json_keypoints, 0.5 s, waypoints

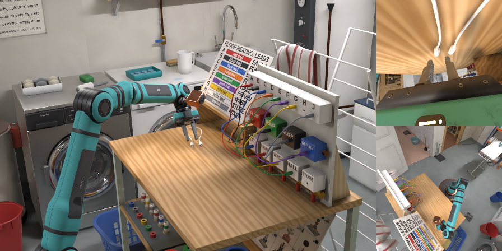R 777 137 40, -20 -70 -69, 96 -27 0, 29. Camera -379 -1627 932, 50 78 -37, 83 -56 -4
{"arm": {"points": [800.8, 221.1, 122.1, 753.7, 144.0, 39.5, 800.5, 130.6, 39.6]}}

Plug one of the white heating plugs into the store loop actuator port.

{"arm": {"points": [803.2, 233.1, 85.1, 753.7, 147.7, 12.7, 800.5, 134.4, 12.6]}}
